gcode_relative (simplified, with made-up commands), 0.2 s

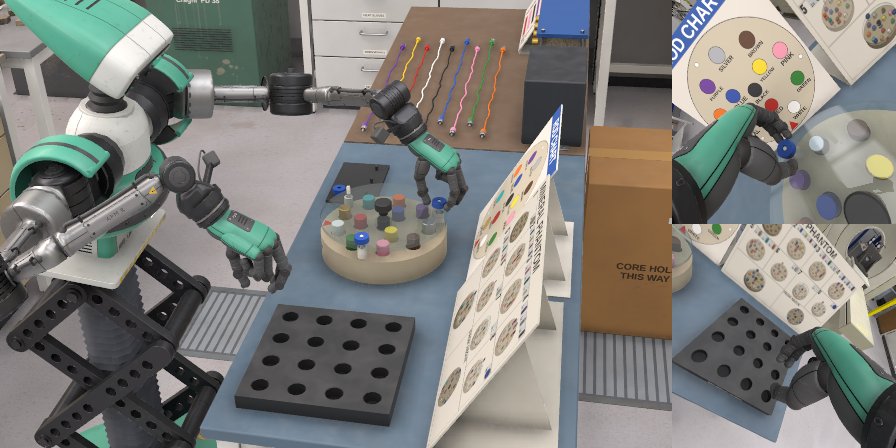R 433 -342 181, 0 0 -100, 100 1 0, 31, tips 15 24 124, 23 70 125, 6 70 125, -10 40 66, -22 39 59. L 668 94 95, -1 0 -100, -98 22 1, 30, tips 14 -24 124, 24 -69 125, 6 -70 125, -10 -41 59, -22 -41 52. Base. Camera 850 -1539 1039, -20 83 -52, 98 20 -5

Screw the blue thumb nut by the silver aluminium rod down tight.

T1 G91 G1 X0.0 Y0.0 Z0.0 A0.0 B0.0 C0.0 S30.2
T2 G91 G1 X1.0 Y0.5 Z0.1 A-0.3 B-0.4 C23.3 S28.1
T2 M100 (thumb) 0.9 -3.3 0.0
T2 M100 (index) 0.0 1.0 1.0
T2 M100 (middle) 0.0 2.1 0.0
T2 M100 (ring) 0.0 0.1 6.4
T2 M100 (little) 0.1 0.3 5.2
